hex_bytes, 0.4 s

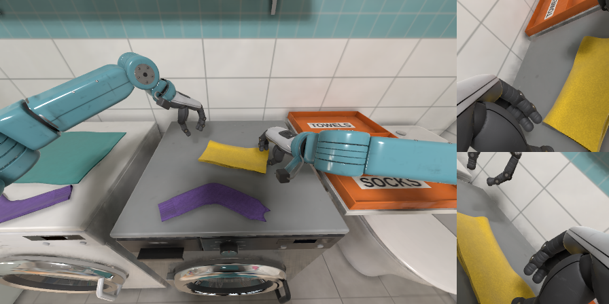R 117 302 347, -10 93 36, -30 -37 88, 31, tips 15 24 124, 21 70 125, 4 70 125. L -117 276 444, 1 100 1, -69 1 -73, 31, tips 15 -23 124, 21 -70 125, 4 -70 126. Base. Head 0 40. Camera 395, 0 65 76, 100 0 0

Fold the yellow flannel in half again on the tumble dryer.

7F98BE79194B8716DAACE800800800800800800800800800800800800800800800ABE800800800800800800800800800800800800800800
